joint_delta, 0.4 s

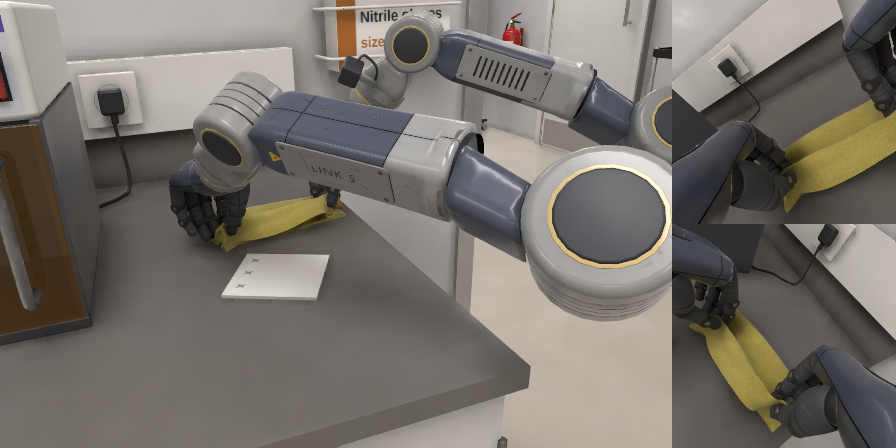R joints -43 61 38 57 -39 -71 20, 658 37 29, 2 13 -99, 99 -14 0, 0, tips 15 37 125, 22 51 126, 4 50 126, -12 47 122, -28 49 110. L joints 23 63 -46 44 71 -51 -32, 736 162 19, 19 -23 -96, -83 49 -28, 0, tips 20 -47 121, 20 -61 126, 3 -55 125, -12 -50 121, -28 -52 109. Torso joints 524. Camera 333 671 277, 41 -83 -38, -91 -42 -4

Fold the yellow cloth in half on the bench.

R468431458546448579539500t505542476i496476487m501486492r500500500l500500500 L499501500497501501498500t502471482i500527488m501510494r500500500l500500500
